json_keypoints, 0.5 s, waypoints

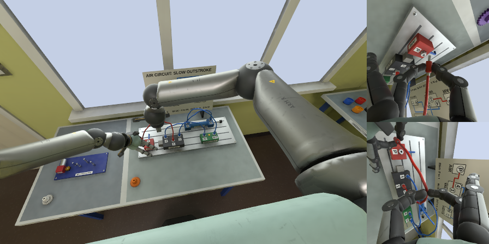R 613 34 263, 57 4 -82, 82 6 57, 0, tips 0 -11 130, 23 87 141, 0 7 132, -23 82 143. L 598 142 125, 49 -28 -83, 75 62 23, 8, tips 0 16 144, 23 -100 131, 0 -10 146, -23 -101 131. Base. Camera 131 -12 839, 61 -11 -79, -18 -98 0
{"right": {"points": [543.9, 29.1, 360.9, 604.4, 33.4, 256.9, 620.9, 34.6, 268.5], "thumb": [0.0, -11.3, 129.6], "index": [23.0, 86.8, 141.4], "middle": [0.0, 6.6, 131.6], "ring": [-23.0, 82.4, 143.2]}, "left": {"points": [539.6, 174.7, 224.1, 608.9, 150.4, 128.1, 588.1, 133.0, 121.6], "thumb": [0.0, 15.5, 144.4], "index": [23.0, -100.0, 131.2], "middle": [0.0, -10.1, 146.1], "ring": [-23.0, -100.7, 131.0]}, "base": [0.0, 0.0, 0.000]}

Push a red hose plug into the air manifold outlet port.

{"right": {"points": [543.9, 29.1, 361.0, 604.3, 33.4, 256.9, 620.9, 34.6, 268.6], "thumb": [0.0, -7.2, 126.9], "index": [23.0, 91.2, 138.2], "middle": [0.0, -0.1, 127.0], "ring": [-23.0, 82.3, 143.3]}, "left": {"points": [539.8, 174.7, 223.7, 606.3, 147.4, 127.1, 591.5, 134.9, 122.5], "thumb": [0.0, -11.6, 129.6], "index": [23.0, -87.9, 140.0], "middle": [0.0, 29.9, 117.7], "ring": [-23.0, -86.5, 140.4]}}
